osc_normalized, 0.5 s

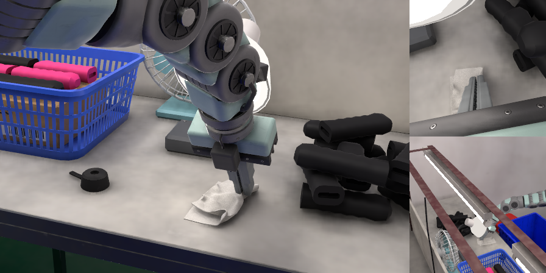R 646 -335 25, 49 -13 -86, -14 -99 7, 2. Camera 48 -402 355, 90 20 -39, 25 -97 6

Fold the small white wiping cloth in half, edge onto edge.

[0.002, -0.012, -0.010, 0.030, 0.004, 0.012, 0.91]
